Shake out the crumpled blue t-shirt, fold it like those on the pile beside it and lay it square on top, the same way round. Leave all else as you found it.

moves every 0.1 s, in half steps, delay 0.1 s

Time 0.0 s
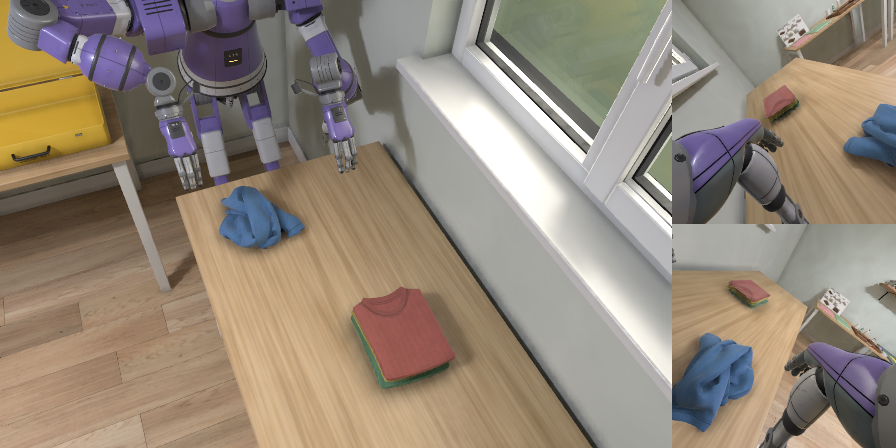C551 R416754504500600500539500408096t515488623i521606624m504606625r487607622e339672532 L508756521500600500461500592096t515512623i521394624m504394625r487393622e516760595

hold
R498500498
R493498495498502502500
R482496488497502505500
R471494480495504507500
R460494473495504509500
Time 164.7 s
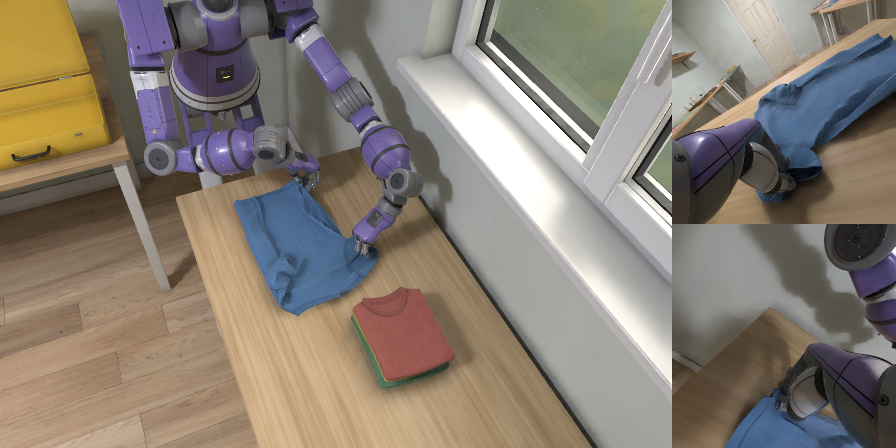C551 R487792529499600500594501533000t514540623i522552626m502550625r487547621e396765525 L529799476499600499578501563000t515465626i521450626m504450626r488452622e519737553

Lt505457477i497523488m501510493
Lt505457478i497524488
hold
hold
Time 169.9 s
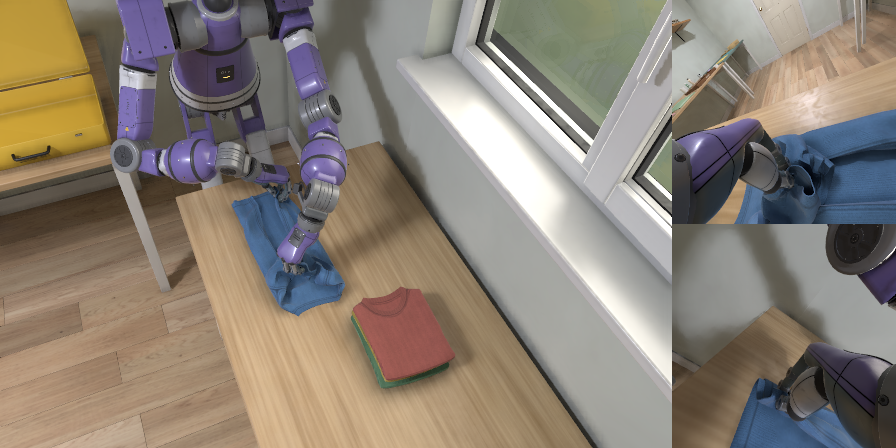C551 R469796521508600503594492533000t514540623i522552626m502550625r487547621e373765526 L483791457507599509566489575000t515462625i521449626m505450625r488453622e498737541

R504502499499500504500 L490502497496496503500
R502502500499500504500 L492500497496496503500
R502502500 L496500499
hold
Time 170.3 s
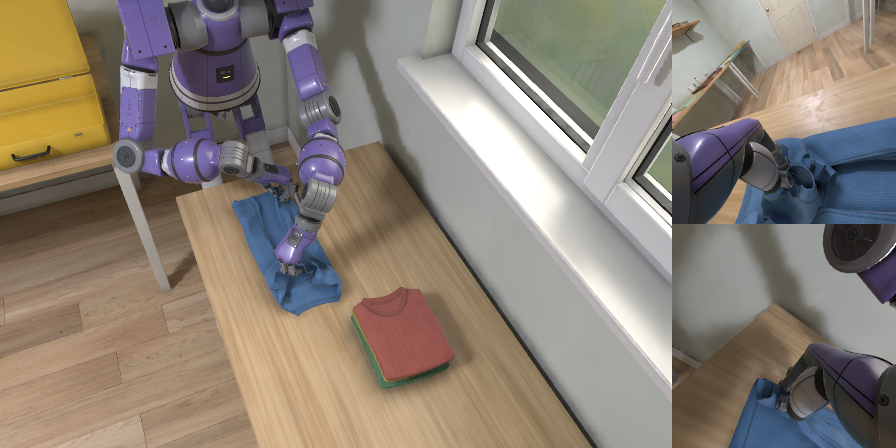C551 R469796521505600502594495533000t514540623i522552626m502550625r487547621e375765526 L481791456505600507563491577000t515462625i521449626m505450625r488453622e498739542

R500500500
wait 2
R498500498500500502500t506534482 L498500498r499499500
R496500499t504523489i498485493m503496497r499507501 L496500499498498502500t503472487i498513494m500503497r499493501
R494500497499500504500t502499498i499507500m502512500r500514501 L494498499496498503500t501498497i500493500m499488500r499483501
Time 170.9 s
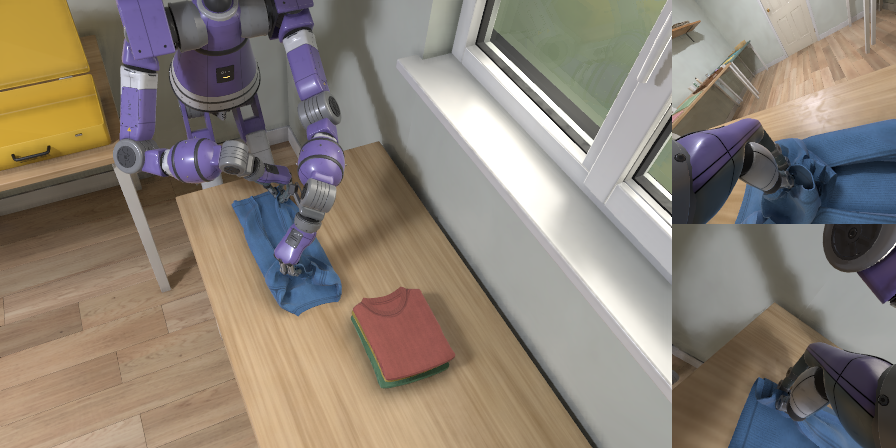C551 R469796521504600502594496533000t514540623i522552626m502550625r487547621e375765526 L480791456505600507563492577000t515462625i521449626m505450625r487453622e498739542

R494500497499500504500t501481501i499519500m501522501r499522500 L492500499496498503500t500517499i501480500m499475501r500474502
R492498497499500504500t501477502i499520500m501519500r500516500 L492500497496496503500t501521500i502480500m499479500r500483500
R492498497499500504500t500480502i500517499m501514500r501509499 L492500497496496503500t500520501i501482499m500486500r501492499
R491498495499500504500t500492500i500507499r501508500 L490498497496498503500t500508500i500493499m500496499r501495498
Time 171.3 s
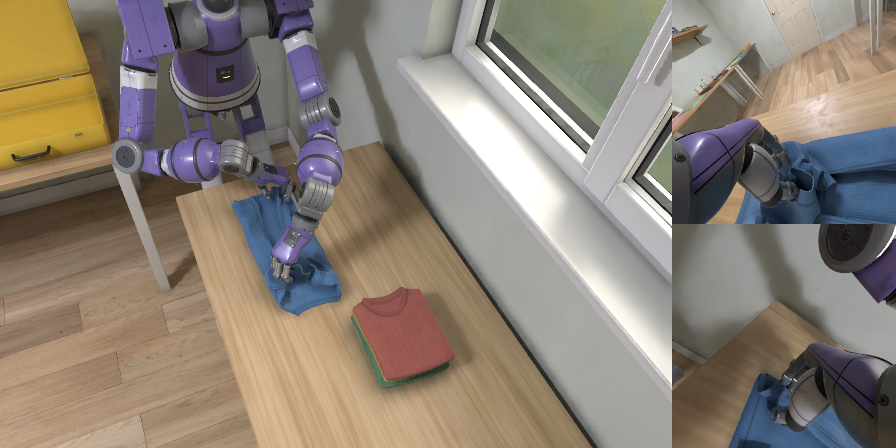C551 R467796520501600501595499533033t515523624i520571626m504571625r487569622e375764525 L479791455503600504561495579034t515477624i521429626m504428625r487429623e498741543

R489498495499500504500t500499500m500502500 L490500497496498503500t500501500m500499500
R487496496499500504500r500504500 L488500498496498503500r500497500
R489496493499500504500i500499500 L488498498497496505500
R487496494 L485498496497494505500
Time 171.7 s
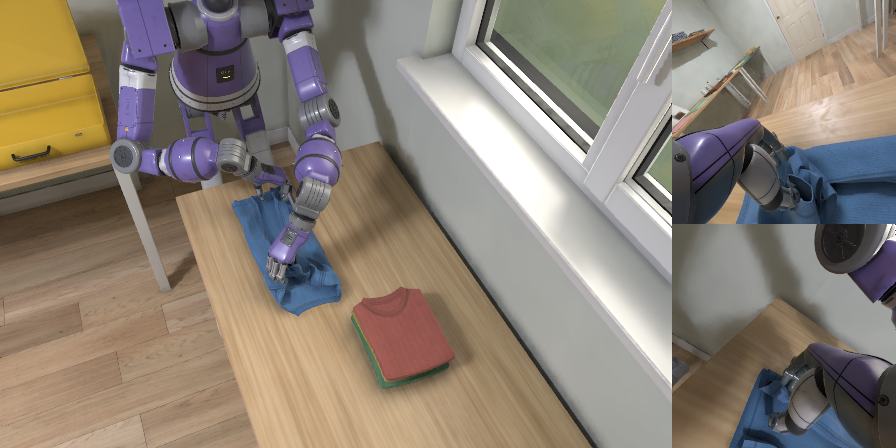C551 R465795519498600500595502533040t515519624i521575625m504574625r488575622e374763524 L476791454501600501560499580041t515481624i521425625m504425625r488425622e497743544

R485496492 L483496494496494503500
R483496492500502500500 L481494495496492503500
R481494491 L479494497496490503500
R481490491500502500500 L482494498496492503500e503508506
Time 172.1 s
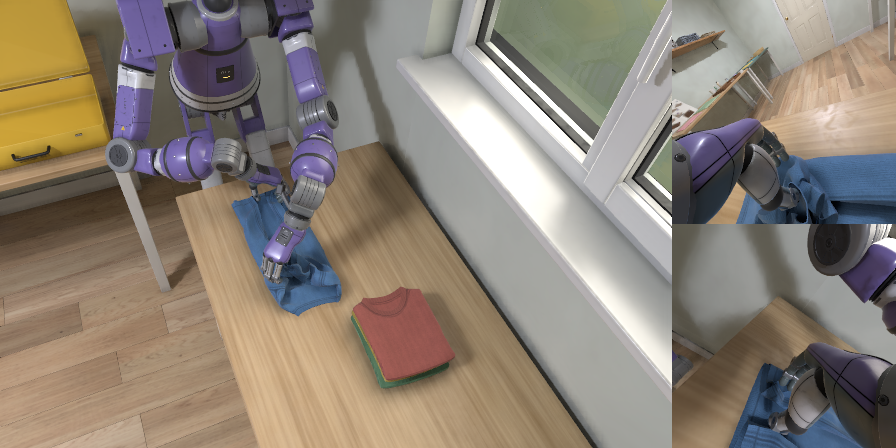C551 R461794518497600500595503532040t515519624i521574625m504574625r488575622e371762523 L472790453498600499555502583040t515481624i521425625m504425625r488425622e496744545

R480488489500502500500 L488490500498492502500
R480484487500508500500 L496486503500492500500
R478480485500512498500 L499482506502492498500
R477472483500514498500 L503474510502494498500
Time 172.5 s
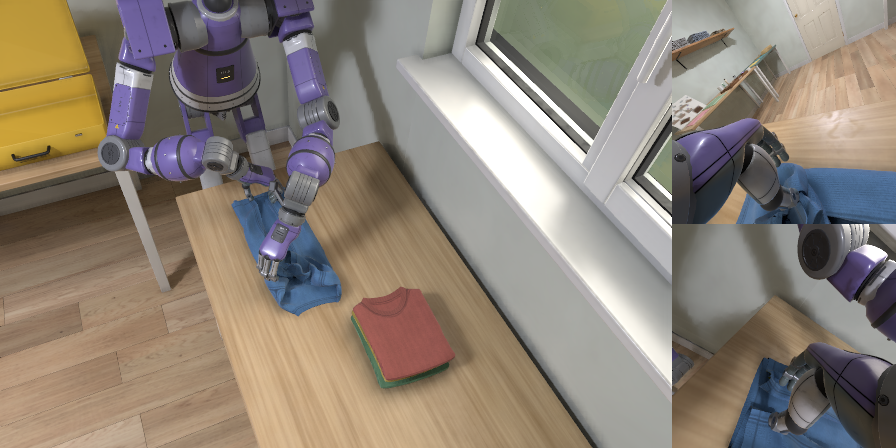C551 R457791515498600500596502528040t515519624i521574625m504574625r488575622e367761523 L470788454498600497550503587040t515481624i521425625m504425625r488425622e497746547

R477462479502516498500 L506468511502494500500
R477452477502516498500 L510462513504494499500
R474448475500516500500 L512456514504494497500
R474444473500514500500 L517450518504494497500
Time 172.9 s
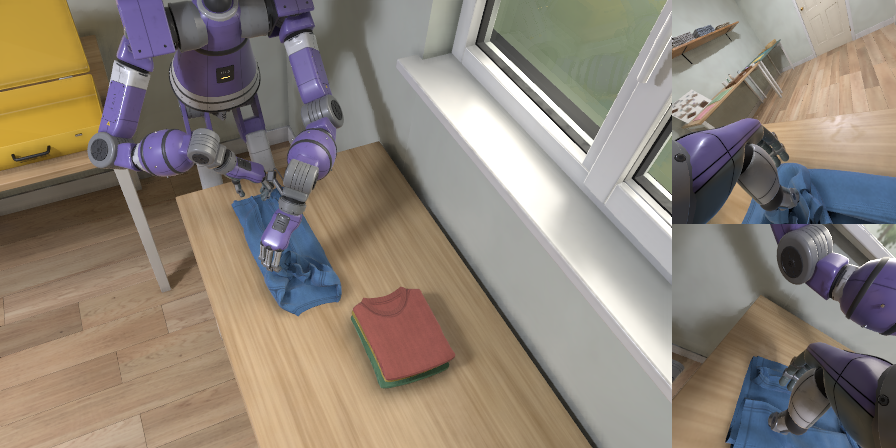C551 R452782510500600500599500516040t515519624i521574625m504574625r488575622e362758522 L472780456499600499546501589040t515481624i521425625m504425625r488425622e500746548

R478442473502514498500 L519452518504494499500
R485462482 L514468512502496500500
hold
R500500498
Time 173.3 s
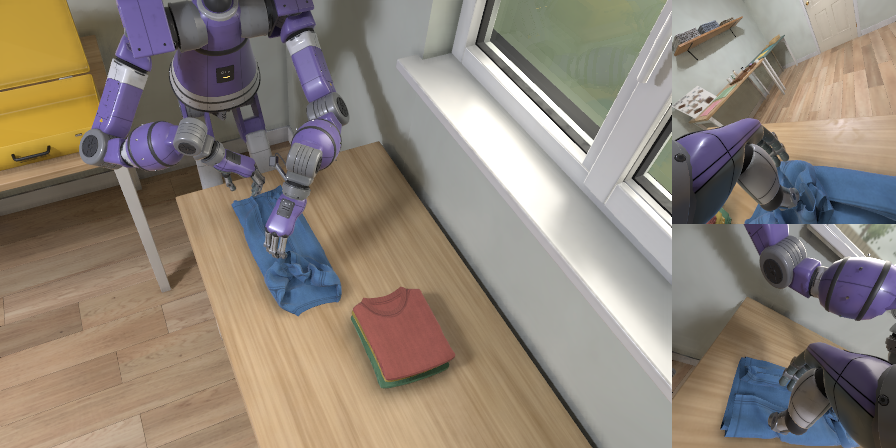C551 R447773506500600501600500508040t515519624i521574625m504574625r488575622e358754519 L475772459500600501542499591040t515481624i521425625m504425625r488425622e503745548

hold
R499500496500502500500 L504500499
R494496483500510500500 L523498505500494500500
R488492469500518500500 L544496508500486500500
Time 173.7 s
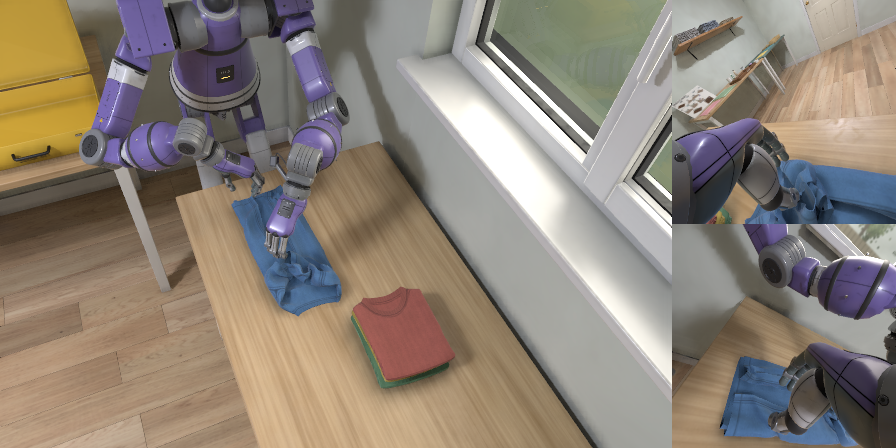C551 R447772505500600501600500507040t515519624i521574625m504574625r488575622e358754519 L476772459500600501542499591040t515481624i521425625m504425625r488425622e504745548

R487492461500522500500 L552496511500484500500
R486494459500522500500 L550494509500486500500
R488494459500522500500 L547494508500486500500
R493492461498522500500 L547496508500484500500
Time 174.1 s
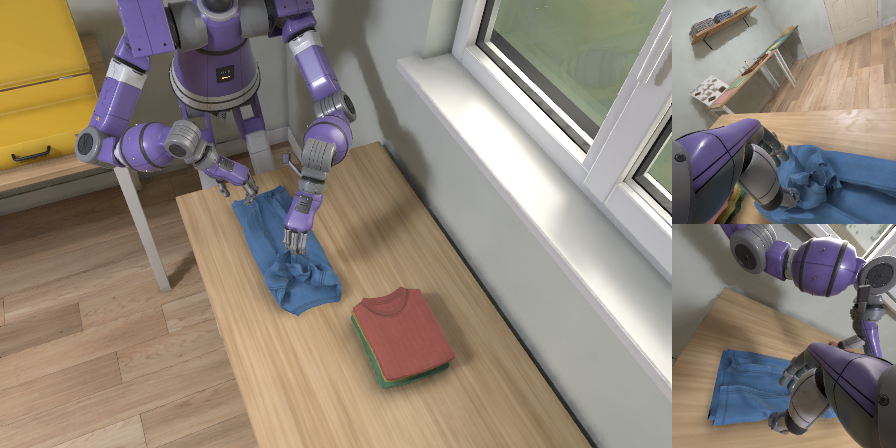C551 R444771497501600501600500491040t515519624i521574625m504574625r488575622e356752518 L486770461500600501531500595040t515481624i521425625m504425625r488425622e508746552

R496492458498522500500 L543496506500484500500
R498494458500522500500 L541496504500484500500
R500496458500522500500 L537498503500486500500
R504496459500520500500 L533500504502486500500
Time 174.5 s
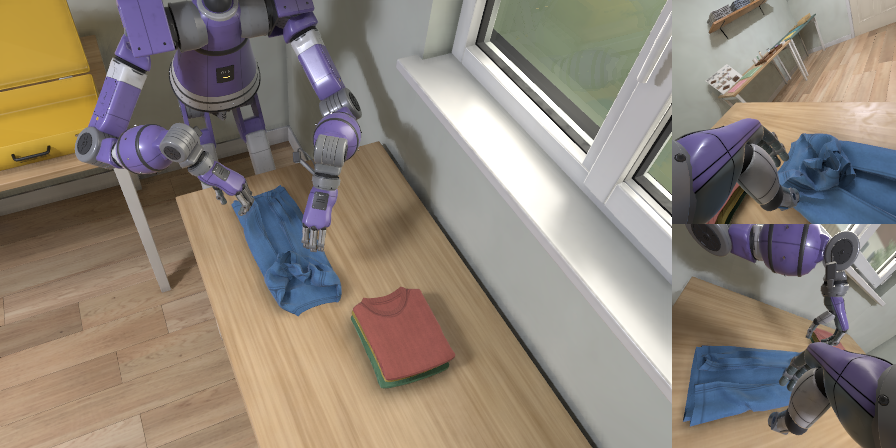C551 R443769487501600501597500474040t515519624i521574625m504574625r488575622e357751517 L496770463499600500520500598040t515481624i521425625m504425625r488425622e512746554

R509496460500520500500 L529498502500484500500
R513498460498522500500 L524498499500484500500
R517500459498520500500 L520500497500488500500
R519500459500518500500 L516500498500492498500
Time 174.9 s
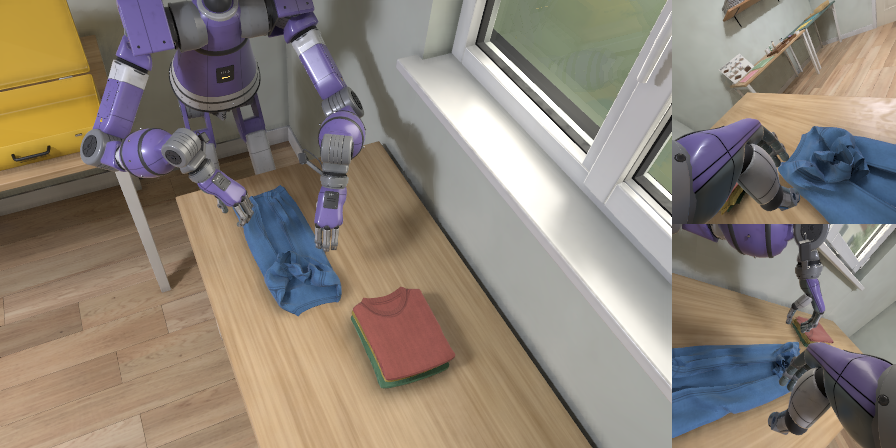C551 R445769479501600500591500459040t515519624i521574625m504574625r488575622e361751515 L502769463499600501509499600040t515481624i521425625m504425625r488425622e514746556

R518500457500518500500 L516500498500492498500
R520500455498516500500 L516500496500492500500
R522500455498516500500 L514500496500494500500
R522498455500516500500 L512500496500494500500
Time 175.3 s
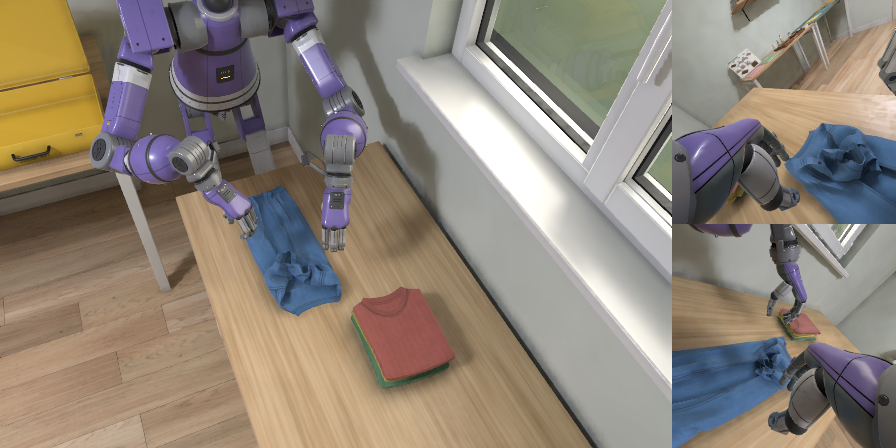C551 R450769469500600500585500448040t515519624i521574625m504574625r488575622e367751512 L505769462499600501503499600040t515481624i521425625m504425625r488425622e514745556

R524498452500516500500 L512500496500492500500
R523500450498518500500 L512500496500492500500
R523500450498518500500 L512500496500492500500
R525500448498516498500 L510500497500492500500
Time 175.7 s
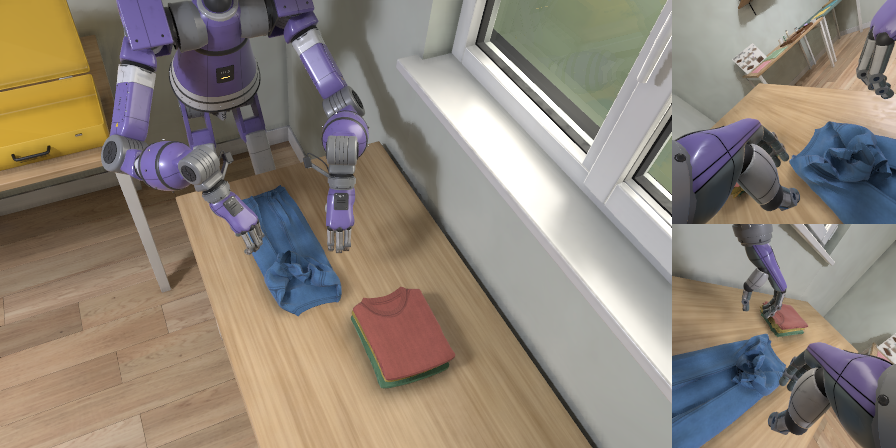C551 R455769458500600501578500437040t515519624i521574625m504574625r488575622e376749508 L508769461499600501497499600040t515481624i521425625m504425625r488425622e514745555

R529500448500516498500 L507500495500492500500
R529500448500518500500 L507500493500494500500
R533500445498518500500 L505498493500494500500
R532500451498514500500 L503498495500494500500
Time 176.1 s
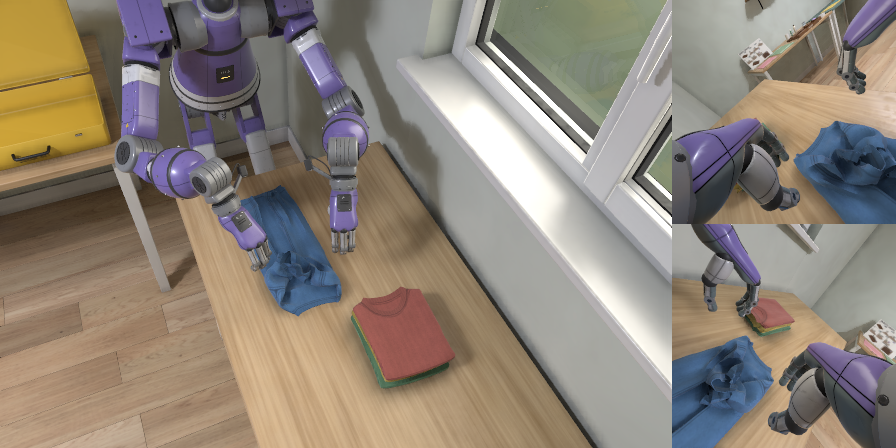C551 R461769446500600501569500428040t515519624i521574625m504574625r488575622e386746505 L510769460499600501492499600040t515481624i521425625m504425625r488425622e514744554

R522498469498510500500 L502500498500496500500
hold
hold
hold
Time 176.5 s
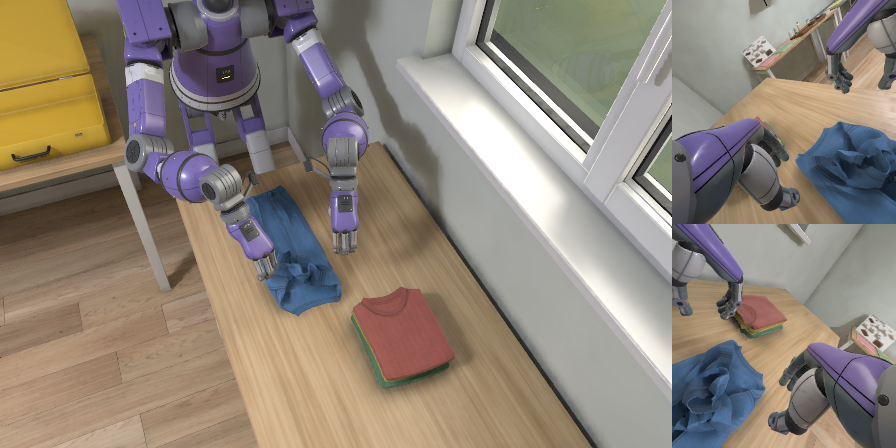C551 R465769441500600500565500424040t515519624i521574625m504574625r488575622e393742503 L510769460499600501489499599040t515481624i521425625m504425625r488425622e513744554

Ri500501500
Rt515506500i501511500m500505502r500501500
Rt541527492i502532496m500521503r499512501
Rt551548477i504551486m500555495r498529500
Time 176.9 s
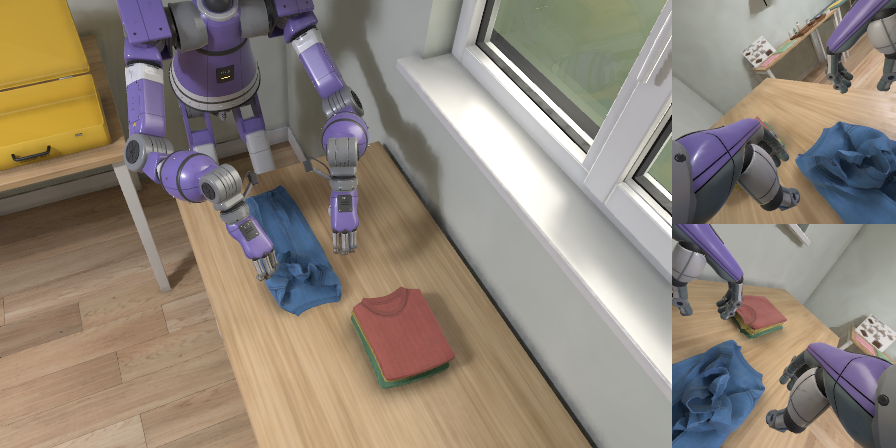C551 R465769441500600500565500424042t524523625i521581626m504578626r488576622e393742503 L510769460499600501489499599040t515481624i521425625m504425625r488425622e513744554

Rt535562461i505553475m500567479r496557485
Rt503559456i503531481m500551475r496551480
Rt487539471i502513489r497535478
Rt485519486i501506494m500508491
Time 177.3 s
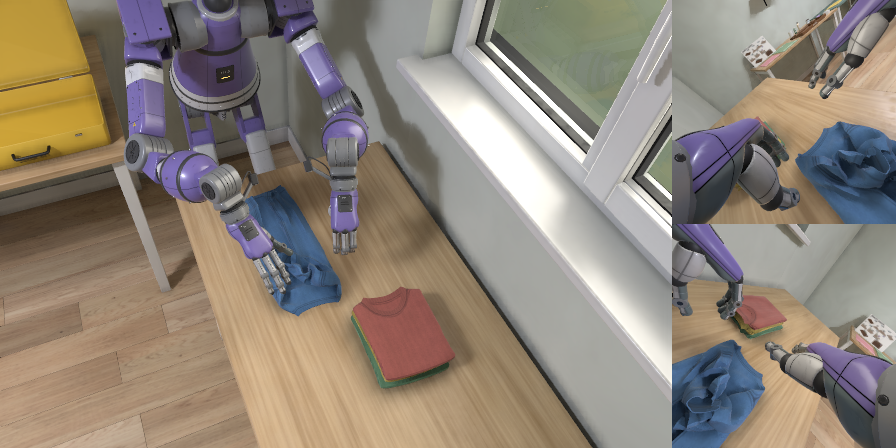C551 R465769441500600500565500424035t568593581i526637603m504648607r483635607e393742503 L510769460499600501489499599040t515481624i521425625m504425625r488425622e513744554

Rt492505498i501505494r500506493
R502504502500498498500t496502500 L500500502
R508516515495496493500t498500501 L504498512
R517530532488494489500i500501499 L507498521500502500500
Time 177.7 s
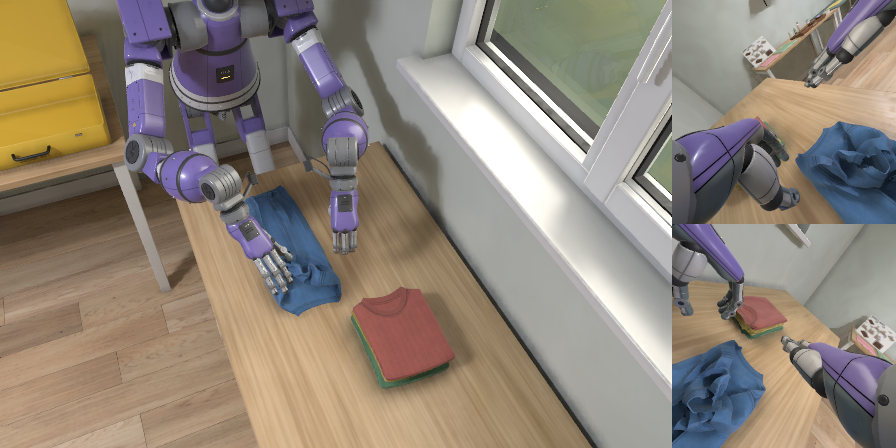C551 R465769441502600499565498424029t556604574i527643597m504653602r483644597e392743503 L510769460499600501489499599040t515481624i521425625m504425625r488425622e513744554

R522538539486492488500m500500501 L510498527500504500500
R521536535486490486500 L510498527500506500500
R519538534488490486500 L510498527500506500500
R517538532488492486500 L510498527
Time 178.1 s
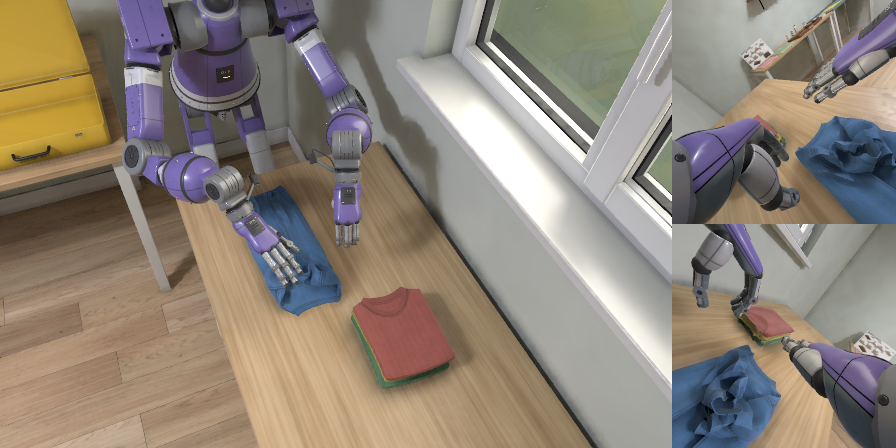C551 R470777449512599489569484430030t555603575i527643597m504653602r483644597e388752510 L512769466499600500493500600040t515481624i521425625m504425625r488425622e516746558

R518540530486492486500 L508500527500504500500
R516538528486490486500t500501499m500500499 L510498527500504500500
R513538524488490486500 L510498527502504500500
R513540518488492486500 L509498525502506500500
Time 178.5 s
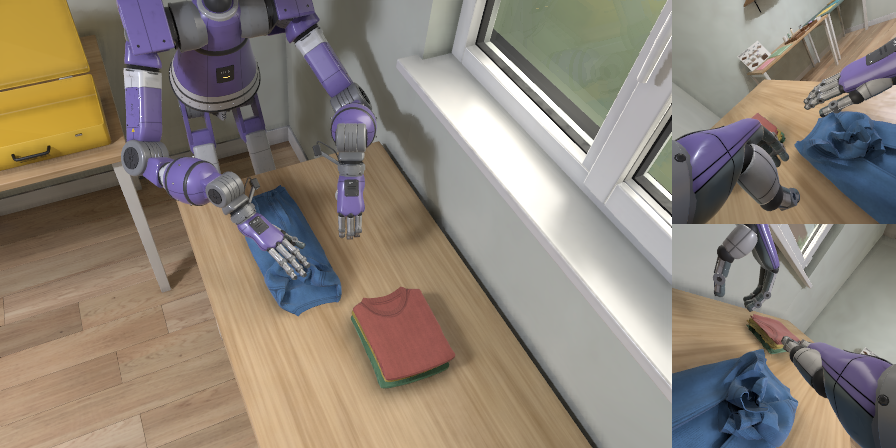C551 R474785455523595481571470437029t556604574i527643597m504653602r483644597e384759517 L514768472500600500495500600040t515481624i521425625m504425625r488425622e520748564

R512542516486492486500 L508500527
R512540513486492486500 L507500525500504502500
R511540509m500500501 L504498516
R511540507
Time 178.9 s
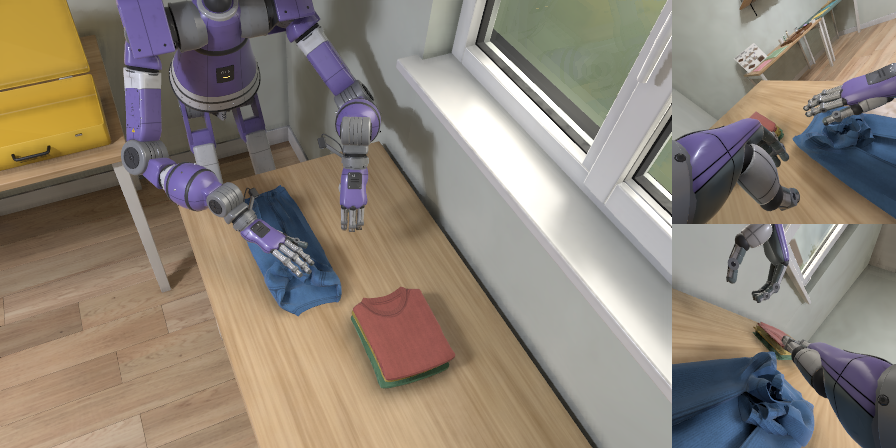C551 R477794458534590473571457444029t555604574i527643597m504653601r483644597e381764524 L516768477499600501499499600040t515481624i521425625m504425625r488425622e522749568

R513538504
R510540503500500500500
R508540503
R506540503
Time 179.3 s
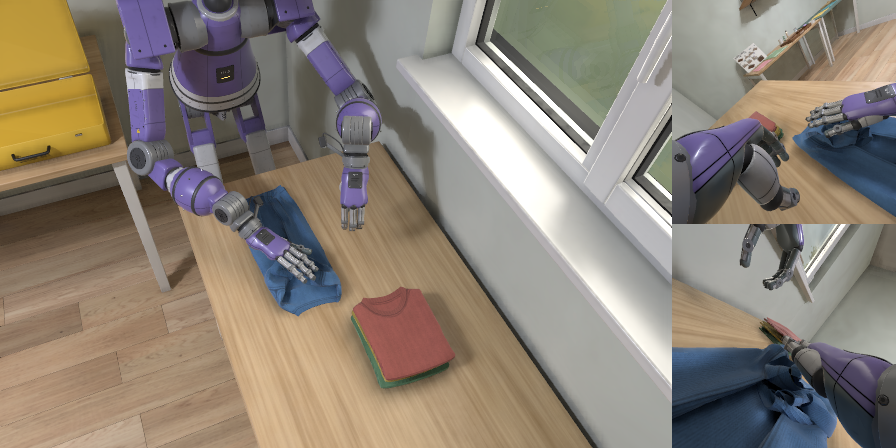C551 R479802459534590473571457445029t555604574i527643597m504653602r483644597e384766526 L516768477499600501499499600040t515481624i521425625m504425625r488425622e523750569

R506540503
R504538501
R502524500
R500508500
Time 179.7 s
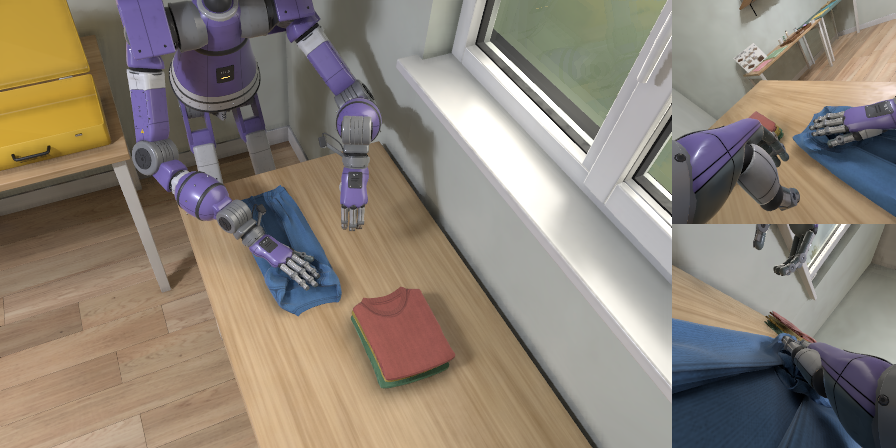C551 R481811459534590474571457444029t555604574i527643597m504653602r483644597e387767527 L516768477499600501499499600040t515481624i521425625m504425625r488425622e523750569

hold
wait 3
R500506500
R500512500
R500514500
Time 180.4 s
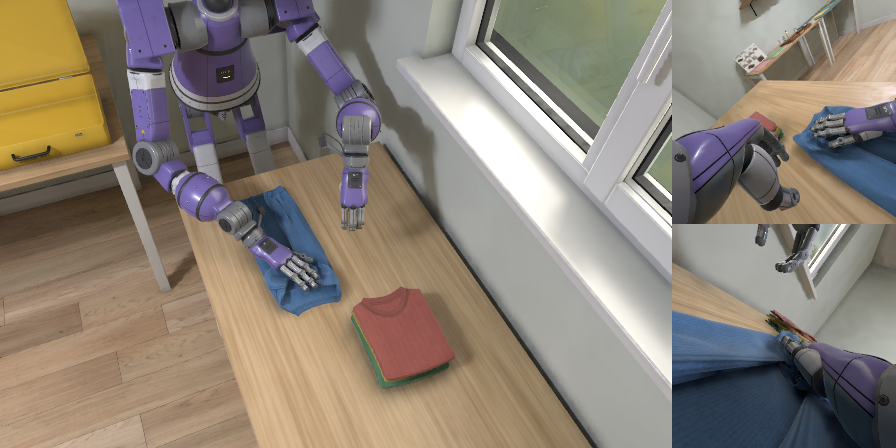C551 R481812459534590473571457445029t555604574i527643597m504653602r483644597e387767528 L516768477499600501499499600040t515481624i521425625m504425625r488425622e523750569

R500512500
R500510500
hold
R500504500
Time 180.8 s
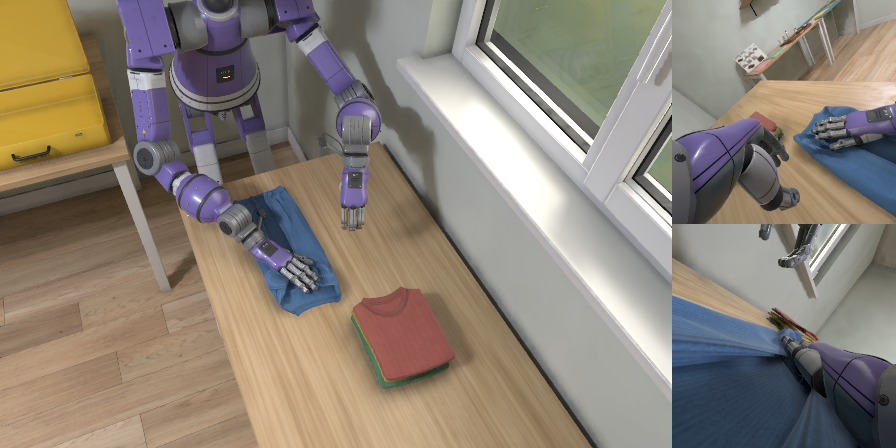C551 R481814459534590473571457445029t555604574i527643597m504653602r483644597e388767528 L516768477499600501499499600040t515481624i521425625m504425625r488425622e523750569

R500506500t500499501
hold
hold
R500504500
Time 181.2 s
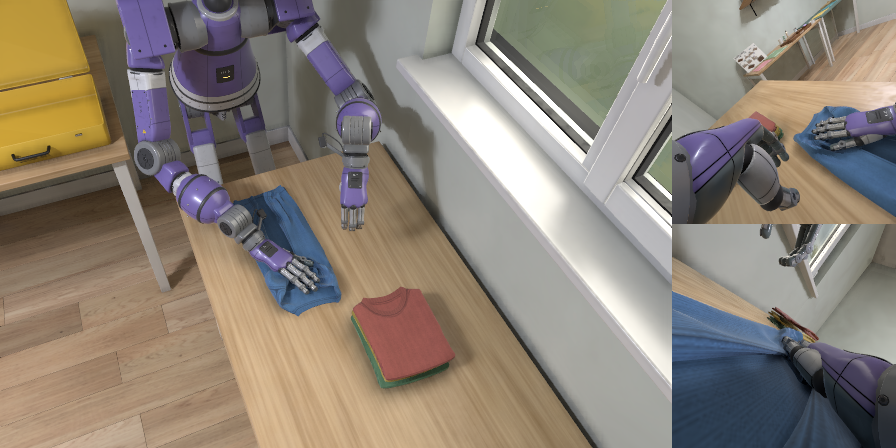C551 R481815459534590473571457445029t555604575i527644597m504653602r483644597e388767528 L516768477499600501499499600040t515481624i521425625m504425625r488425622e523750569

Rt501500500
hold
Rm501501499
hold
hold
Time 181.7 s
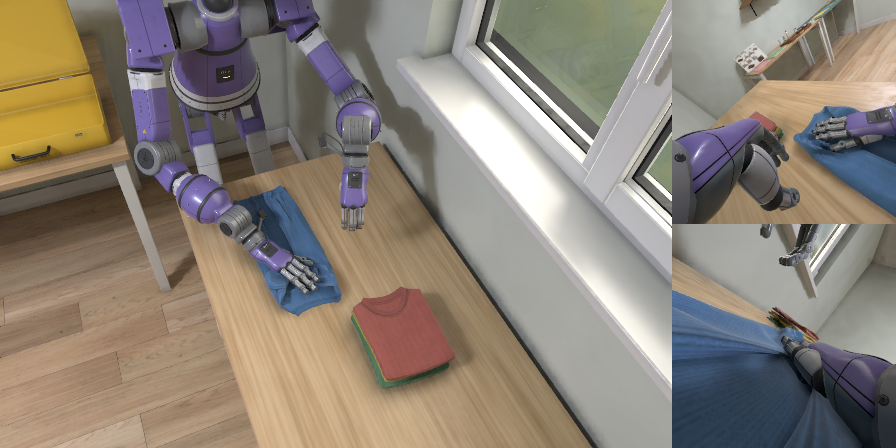C551 R481815459534590473571457445030t556604574i527644596m504654602r483644597e388767528 L516768477499600501499499600040t515481624i521425625m504425625r488425622e523750569

R500486500
R500470502
R500462500
R500460500
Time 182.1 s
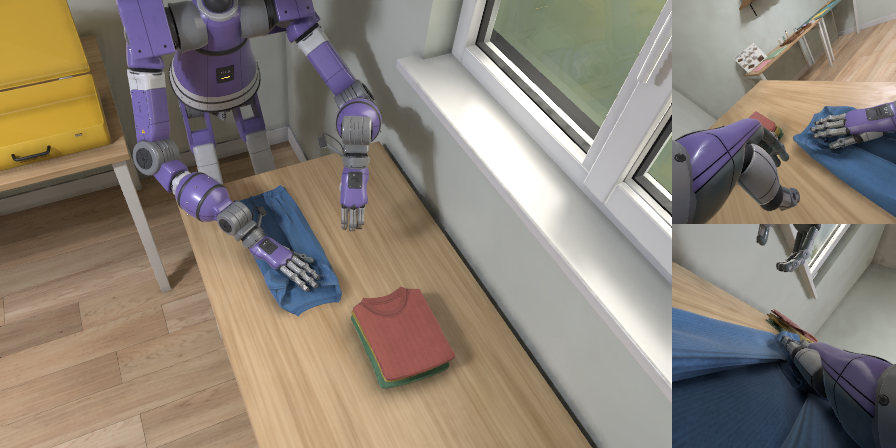C551 R481811459534590473571457444030t556604575i527644597m505654601r483644597e387767528 L516768477499600501499499600040t515481624i521425625m504425625r488425622e523750569

R500460500
R500462500
R496460501505500503500
R490458501507502509500
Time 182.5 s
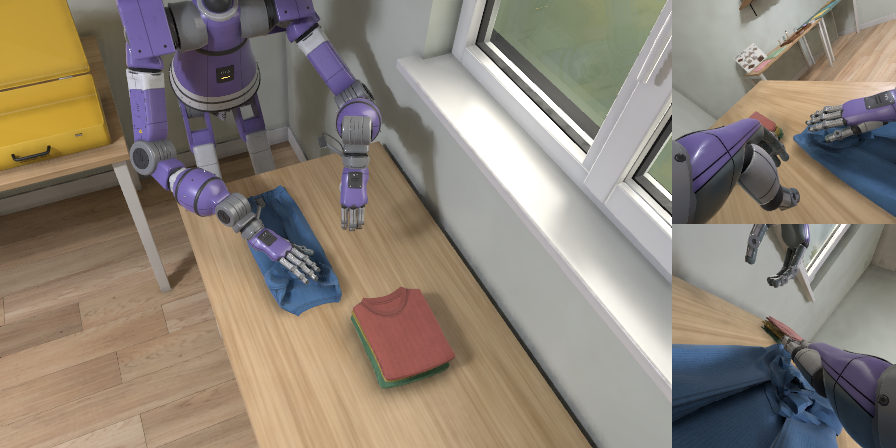C551 R480803459534590474571457444030t556604575i527644597m505654601r483644597e385767527 L516768477499600501499499600040t515481624i521425625m504425625r488425622e523750569

R482458502510502513500
R473458506510502513500
R463458507510502513500
R455458510510502513500 L500500500
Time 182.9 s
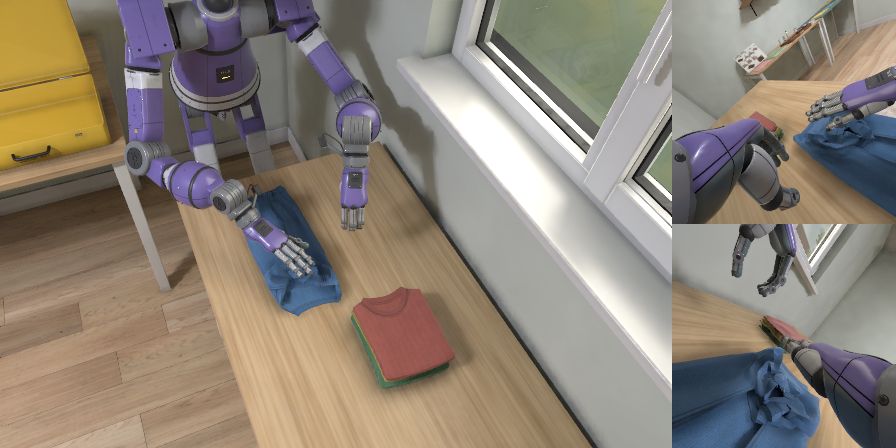C551 R475794461525595480574468440030t556604575i527644597m505654601r483644597e383764524 L516768477499600501499499600040t515481624i521425625m504425625r488425622e523750569

R449456511512502513500
R443454512512504513500
R439456512510504513500
R439458512510502511500
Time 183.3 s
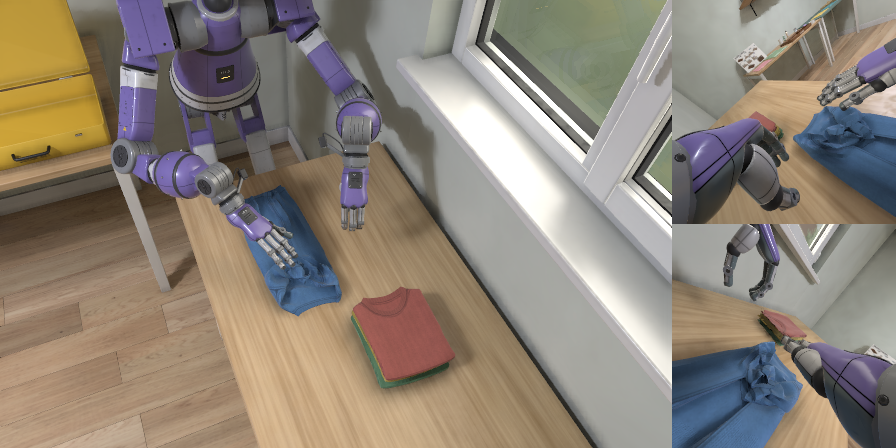C551 R463784464516598487574479437030t556604575i527644597m505654601r483644597e375761521 L516768477499600501499499600040t515481624i521425625m504425625r488425622e523750569

R461474507507500507500
R486492502
hold
hold
